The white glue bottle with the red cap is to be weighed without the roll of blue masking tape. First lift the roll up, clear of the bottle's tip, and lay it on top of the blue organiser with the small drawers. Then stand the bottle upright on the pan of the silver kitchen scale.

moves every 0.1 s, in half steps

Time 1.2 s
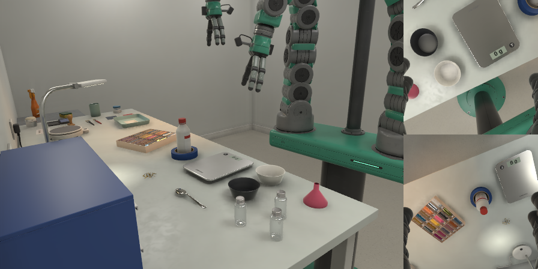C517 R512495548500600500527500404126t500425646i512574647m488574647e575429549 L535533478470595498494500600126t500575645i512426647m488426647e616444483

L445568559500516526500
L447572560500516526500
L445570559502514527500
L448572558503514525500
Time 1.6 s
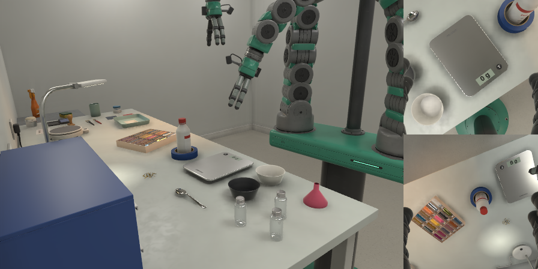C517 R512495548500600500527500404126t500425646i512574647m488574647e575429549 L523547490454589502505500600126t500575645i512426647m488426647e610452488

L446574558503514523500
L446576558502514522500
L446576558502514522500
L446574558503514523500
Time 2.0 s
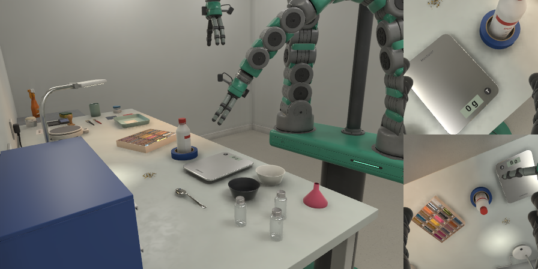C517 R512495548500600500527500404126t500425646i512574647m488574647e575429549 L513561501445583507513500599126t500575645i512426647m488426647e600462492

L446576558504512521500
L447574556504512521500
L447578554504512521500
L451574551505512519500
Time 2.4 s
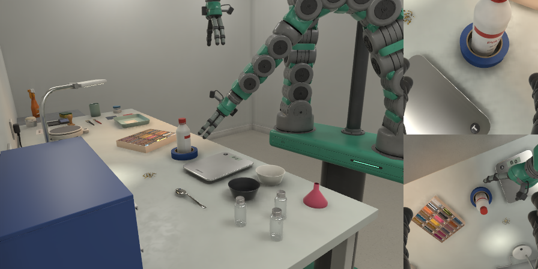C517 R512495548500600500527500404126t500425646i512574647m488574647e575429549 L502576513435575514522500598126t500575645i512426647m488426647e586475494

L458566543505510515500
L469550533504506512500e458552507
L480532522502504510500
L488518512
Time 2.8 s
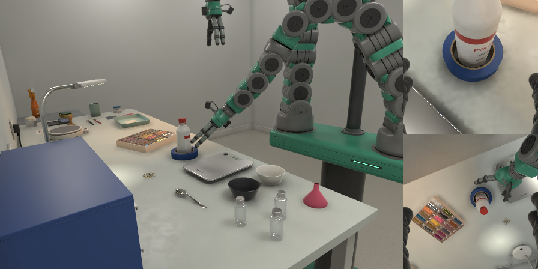C517 R512495548500600500527500404126t500425646i512574647m488574647e575429549 L495587520430569519527500596126t500575645i512426647m488426647e576486495

hold
hold
hold
L500502500
L492508503
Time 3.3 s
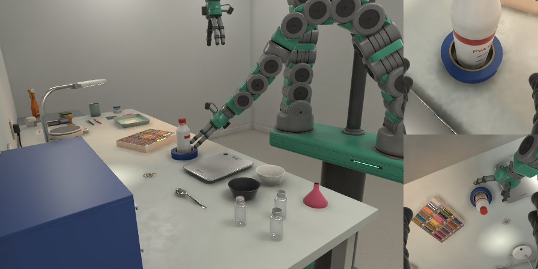C517 R512495548500600500527500404126t500425646i512574647m488574647e575429549 L494588521430568520527500596126t500575645i512426647m488426647e575487495

L481518505
L461534510
L447550513
L442556515
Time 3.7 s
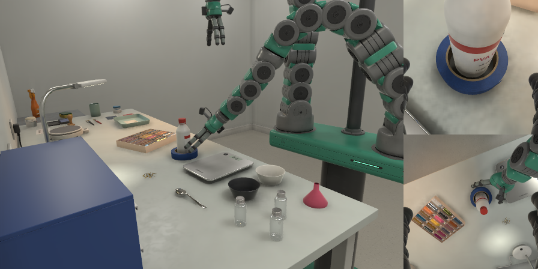C517 R512495548500600500527500404126t500425646i512574647m488574647e575429549 L487594523430569520527500596126t500575645i512426647m488426647e568494497

L446552515
L460538512
L473524508t500497500i500503500m500503500
L487512505t500492500i500509500m500509500
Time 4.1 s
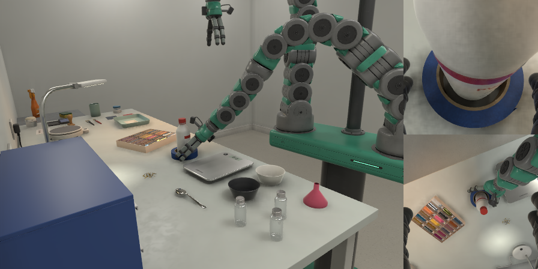C517 R512495548500600500527500404126t500425646i512574647m488574647e575429549 L478603525430569520527500596126t500574646i512427647m488427647e561503499

L495506502t500488500i500512500m500512500
Lt500489500i500511500m500511500
Lt500492500i500511500m500511500
Lt500503500i500511500m500511500
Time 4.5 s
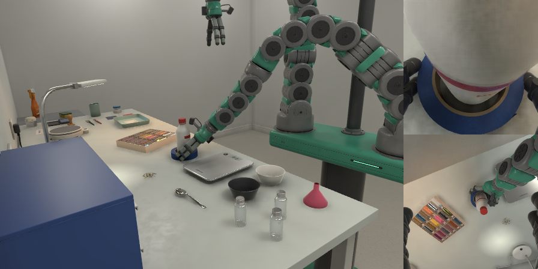C517 R512495548500600500527500404126t500425646i512574647m488574647e575429549 L477603525430568520527500596106t500563646i512440647m488440647e560504499

Li500500501m500499500
Lt500489503i500505501m500505501
Lt500473504i500513502m500512502
Lt500467502i500525501m500525501
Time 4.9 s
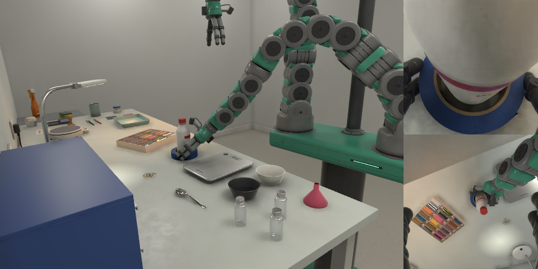C517 R512495548500600500527500404126t500425646i512574647m488574647e575429549 L477603525429568520527500596104t500563647i512441647m488442647e560504499

Lt500471501i500527500
L498500499t500469499i500530499m500529499
L498490499
L499474502
L499450502
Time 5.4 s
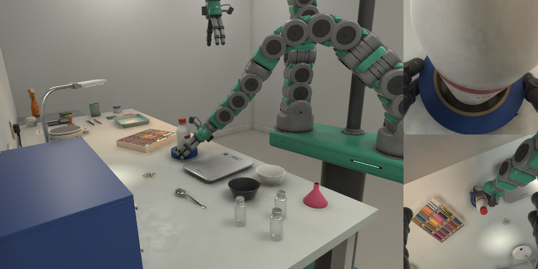C517 R512495548500600500527500404126t500425646i512574647m488574647e575429549 L477601525430568520527500596102t500562646i512443647m488443647e561502499

L500430500
L500410500
L500396500
L497388501
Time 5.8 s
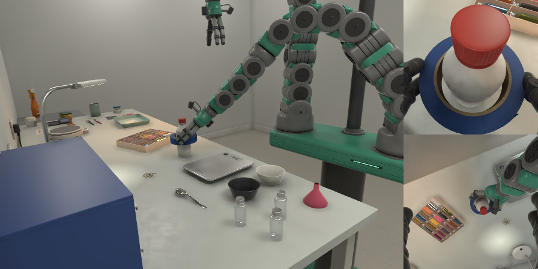C517 R512495548500600500527500404126t500425646i512574647m488574647e575429549 L478584525429568520527500596102t500562646i512443647m488443647e568490499

L497386501
L497384501
L501388498
L498388488
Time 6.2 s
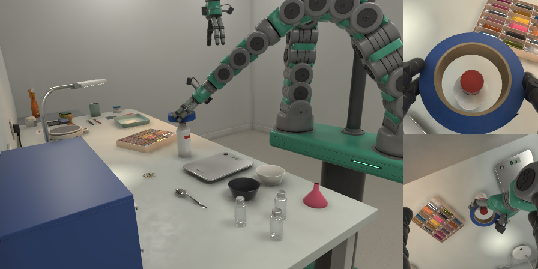C517 R512495548500600500527500404126t500425646i512574647m488574647e575429549 L477561525430568520527500596102t500562646i512443647m488443647e576476499

L495388476500498500500
L493402454500494500500
L492416432502490501500
L488434413501488503500
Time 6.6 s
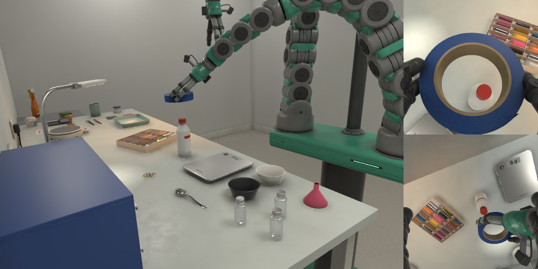C517 R512495548500600500527500404126t500425646i512574647m488574647e575429549 L476540516429568517523500597102t500562646i512443647m488443647e582465494

L487448401501488503500e509476441
L487466395499486502500e504484439
L485476390501484503500e500490442
L486488388500484504500
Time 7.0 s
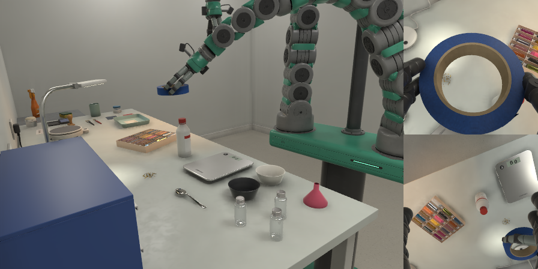C517 R512495548500600500527500404126t500425646i512574647m488574647e575429549 L473532495426567511514500599102t500562646i512443647m488443647e583461482

L485496385498484504500
L487500386499484502500
L487502386499484502500
L487504386499484502500
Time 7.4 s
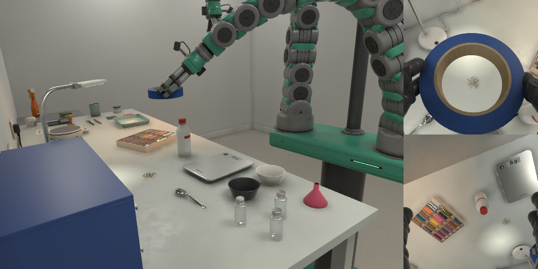C517 R512495548500600500527500404126t500425646i512574647m488574647e575429549 L470531471424565503503500600102t500562646i512443647m488443647e582462470

L487504386499484502500
L487504386498484504500
R498502499t500503500i500498500m500498500 L487504386498484504500
R495508496t500508500i500492500m500492500 L487504386498484504500
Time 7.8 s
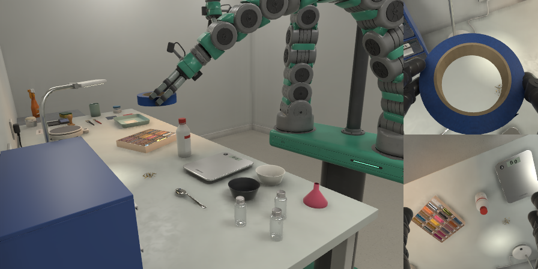C517 R512496548500600500527500404126t500426646i512573647m488573647e575430549 L467532447423564494492500600102t500562646i512443647m488443647e579464459

R488520493t500512500i500488500m500488500 L487504386498484504500
R476538486t500511500i500489500m500489500 L485504385498484504500
R462556476t500504501i500500501m500500501 L485504385498484504500
R452574469t500509502i500493501m500493501 L487502386498484504500
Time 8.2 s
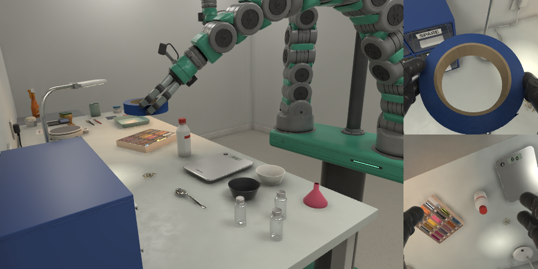C517 R509501546500600500527500404106t500438646i512561647m488561647e570432548 L464533426423563486483500598102t500562646i512443647m488443647e575468447

R448584468t500498499i500497499m500497499 L486502388498484504500
R445584466t500499499i500499499m500499499 L484502387498484504500
R445584466t500499499i500501499m500501499 L484504387498486504500
R445588466t500515501i500490501m500490501e441538469 L487502386498486504500
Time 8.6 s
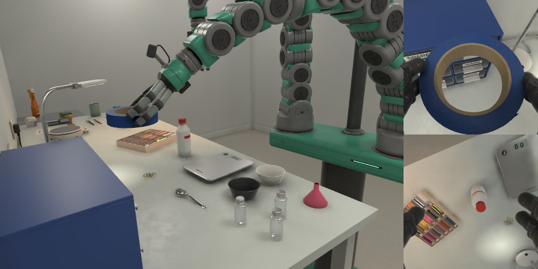C517 R498518539501600500527500404104t500438646i512559647m488559647e557438543 L461534402424562478472500596102t500562646i512443647m488443647e571474436

R447588465t500501500i500499500m500499500 L485502385498484504500
R447588467t500506500i500495500m500495500 L486508388498484504500
R447590467t500494499i500504499m500504499 L484500387498484506500
R449592470t500496499 L484504387498484504500
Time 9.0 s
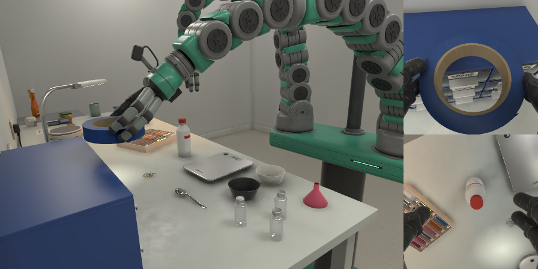C517 R485539531501600500527500404092t500445647i512554647m488554647e543447537 L458535375426560469461500592102t500562646i512443647m488443647e566482423

R453592472 L483502389498484504500
R464588477i500502500m500502500 L486504399496486505500
R473578482 L487502410496488505500
R485556489 L492504436498490504500
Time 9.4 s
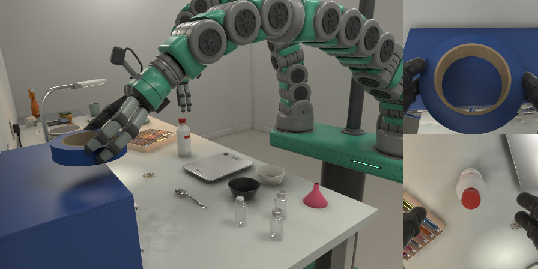C517 R478555527501600500527500404100t500441646i512558647m488558647e531456533 L455535355429559462453500588102t500562646i512444647m488443647e559493412

R491536496 L493498460498494504500
R496516498 L496502483
Li500520500m500529499
L500498500
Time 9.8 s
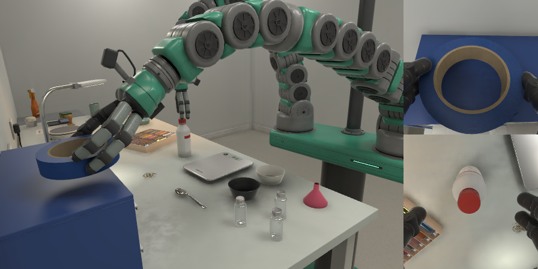C517 R476562526500600500527500404100t500441646i512558647m488558647e529459533 L454535348429558459450500586098t500561646i512449647m488443647e558498409

hold
L498502499
L492506499497500501500e489516506
L483514495496500500500e481530505
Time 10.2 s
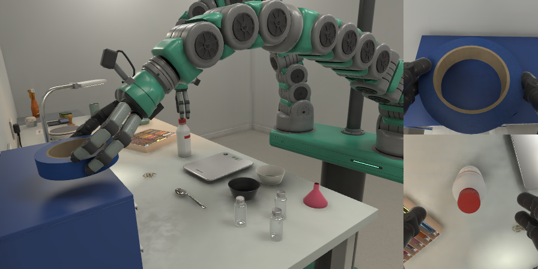C517 R476562526500600500527500404100t500441646i512558647m488558647e529458533 L453536348429557459450500587098t500561646i512449647m488442647e557499410

L475526492494498500500
R500500500e503502493 L473532487493498501500
L479534493
L493522495496500500500
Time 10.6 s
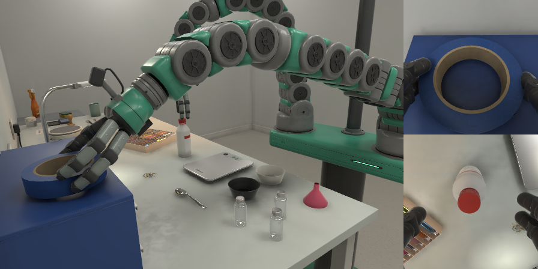C517 R476562526500600500527500404100t500441646i512558647m488558647e530459532 L449542346429556456449503586098t500561646i512449647m488442647e552508409

L498510499497500501500
hold
hold
hold
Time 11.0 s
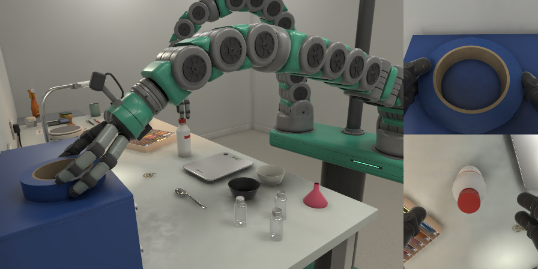C517 R476562526500600500527500404100t500441646i512558647m488558647e530459532 L448543345429555456449504586098t500561646i512449647m488442647e552508409

R500508500 Lt500485502i500509501m500515501
R502518501t500504500i500498500m500498500 L500502500t500501500i500501500m500501500
R502536501t500510500i500492500m500492500 Li500499500m500499500
R502552501t500512500i500489500m500489500 L502502501t500501500i500498500m500499500
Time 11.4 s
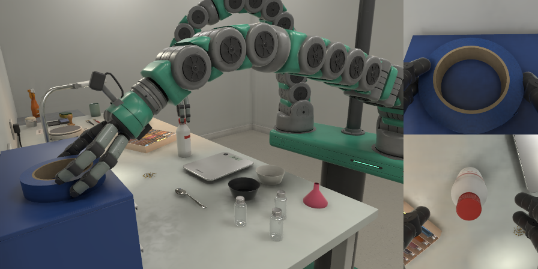C517 R476565526500600500527500404094t500445646i512556647m488556647e529460531 L448543345429555456449504586102t500563645i512448647m488440646e552508409

R500564500t500502500i500501500m500501500 L507498505t500501500i500497500m500499500
R502568501t500504500i500496500m500496500 L515490511t500502500i500496500m500498500
R500558500t500494500i500498500m500498500 L531476519t500507500i500486500m500492500
R500546500t500500499i500496500m500496500 L547462528t500510500i500483500m500489501
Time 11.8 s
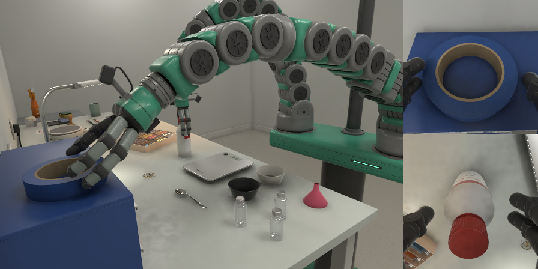C517 R476580526500600500527500404084t500448646i512550647m488550647e523467531 L453540349429555456449504586115t500568646i512438648m488434646e555501412

R500532500t500502500i500496500m500496500 L561452536t500509500m500490500
R500524500t500507500i500494500m500494500 L564448539i500491499
R502514501t500511500i500489500m500489500 L563450537m500498500
R502508501t500510500i500488500m500488500 L556454532
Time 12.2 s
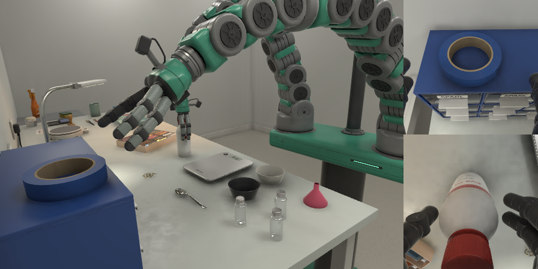C517 R476584526500600500527500404072t500455646i512544647m488544647e521470531 L464531356429554455449504586126t500575645i512426647m488426646e568482418

Rt500507500i500488500m500488500 L540470523
Rt500506500i500488500m500488500 L524480514
Rt500510500i500495500m500495500 L512490507
Rt500511500i500494500m500494500
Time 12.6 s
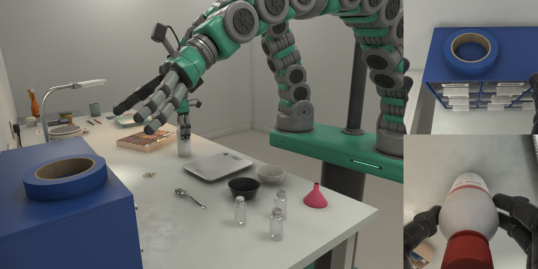C517 R476584526500600500527500404051t500464646i512532647m488532647e521470530 L471526359429555456449504586126t500575645i512426646m488426647e574476420

Rt500509498i500492498m500493498
Rt500518494i500483495m500483495
Rt500529490i500475492m500475492
hold
Rt500530490i500476493m500476493
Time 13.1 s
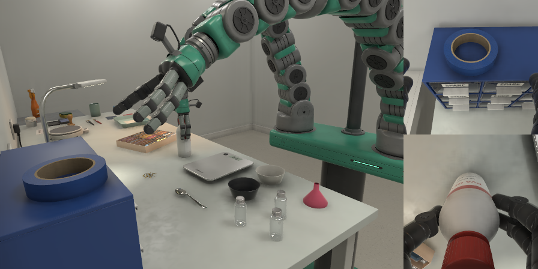C517 R476584526500600500527500404048t500465645i512530646m488530646e521470530 L471526359429555456449504586126t500575645i512426646m488426647e574475420

R500490500
R501478498
R502458494
R506442490
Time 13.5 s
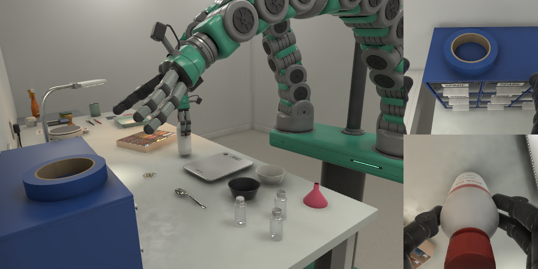C517 R477579525500600500527500404048t500465645i512530646m488530646e523468531 L471526359429555456449504586126t500575645i512426646m488426647e574475420

R518440473
R533448453e549474464
R547466433
R554484421
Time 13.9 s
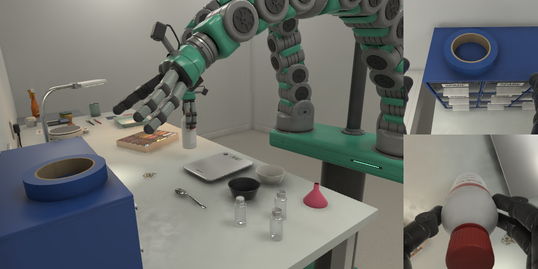C517 R485570515499600500527500404048t500465645i512530646m488530646e533462524 L471526359429555456449504586126t500575645i512426646m488426647e574475420

R559496414
R559498414
R561498415
R560498417
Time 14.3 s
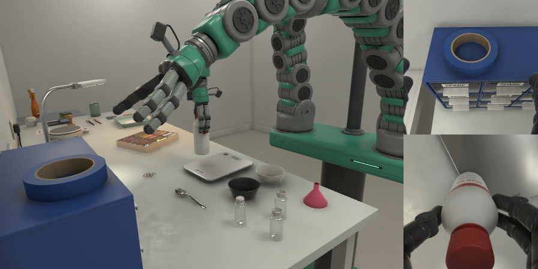C517 R497570497500600500527501404048t500465645i512530646m488530646e544462512 L471526359429555456449504586126t500575645i512426646m488426647e574475420

R554504423e546508447
R544510436e537512453
R529516456
R516516476
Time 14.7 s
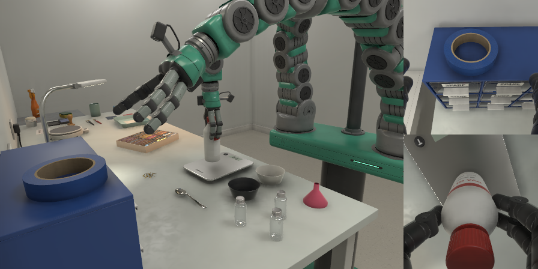C517 R505573486500600500527500404048t500465645i512530646m488530646e552464502 L471526359429555456449504586126t500575645i512426646m488426647e574475420

R506510492
hold
hold
R500502500
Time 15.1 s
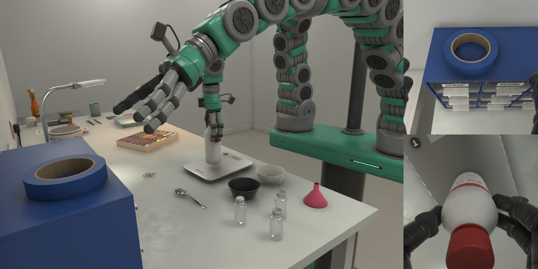C517 R506574485500600500527500404048t500465645i512530646m488530646e552464502 L471526359429555456449504586126t500575645i512426646m488426647e574475420

R500510500
R500520500
R500524500
R500520500
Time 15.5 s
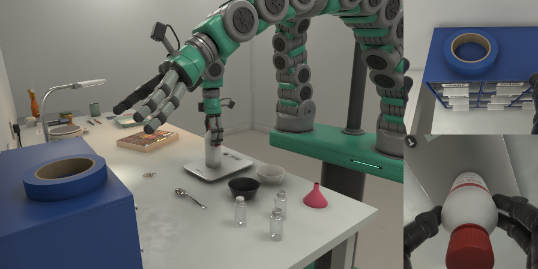C517 R505578485500600500527500404048t500465645i512530646m488530646e550466501 L471526359429555456449504586126t500575645i512426646m488426647e574475420

R500514500
hold
hold
R502508501t500523494i500483496m500482496
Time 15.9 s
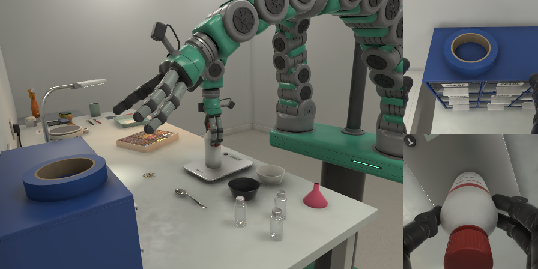C517 R505578485500600500527500404048t500465645i512529646m488530646e550466501 L471526359429555456449504586126t500575645i512426646m488426647e574475420

R502504501t500508499i500494499m500494499
R502502501t500499500i500501500m500501500
R500502500t500499500i500501500m500501500
R500494500t500499500i500502500m500502500
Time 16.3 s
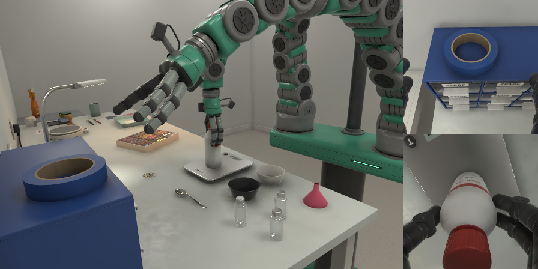C517 R506578484500600500527500404052t500462645i512531646m488531646e550466501 L471526359429555456449504586126t500575645i512426646m488426647e574475420

R500480500t500499500i500502500m500502500
R500454500t500495500i500507500m500507500
R500432500t500489500i500513500m500513500
R500412500t500485500i500517500m500517500
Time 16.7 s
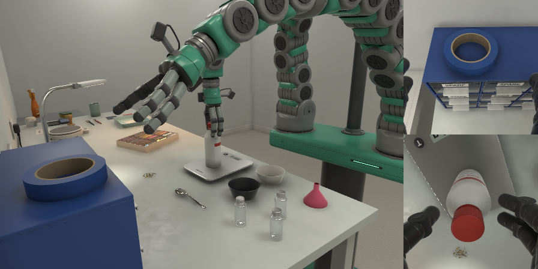C517 R505567484499600500527500404069t500454645i512540646m488541646e553462503 L471526359429555456449504586126t500575645i512426646m488426647e574475420

R500404500t500483500i500519500m500519500
R502410501t500484500i500518500m500518500
R500424500t500491500e518472510
R497446501t500497500m500506500
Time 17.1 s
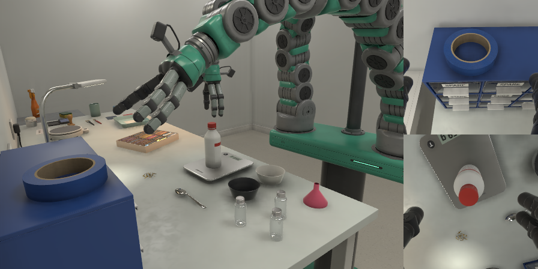C517 R506550484500600500527500404105t500438645i512560646m488560647e559454507 L471526359429555456449504586126t500575645i512426646m488426647e574475420

R499466502
R498482499
R500494500
hold
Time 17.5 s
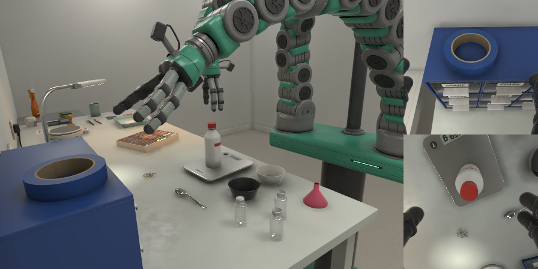C517 R506547485500600500527500404106t500438645i512561646m488561647e559452507 L471526359429555456449504586126t500575645i512426646m488426647e574475420

hold
hold
hold
hold
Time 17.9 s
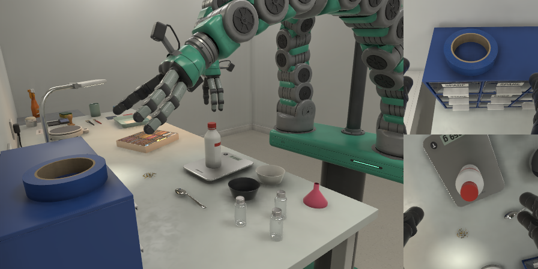C517 R506547485500600500527500404106t500438645i512561646m488561647e559452507 L471526359429555456449504586126t500575645i512426646m488426647e574475420

hold
hold
hold
hold
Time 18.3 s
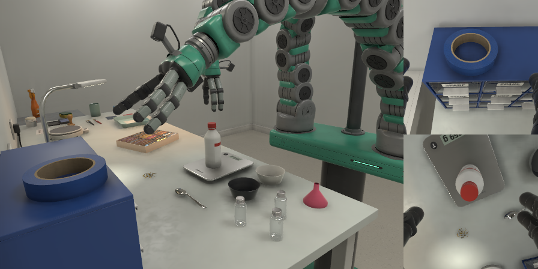C517 R506547485500600500527500404106t500438645i512561646m488561647e559452507 L471526359429555456449504586126t500575645i512426646m488426647e574475420

done
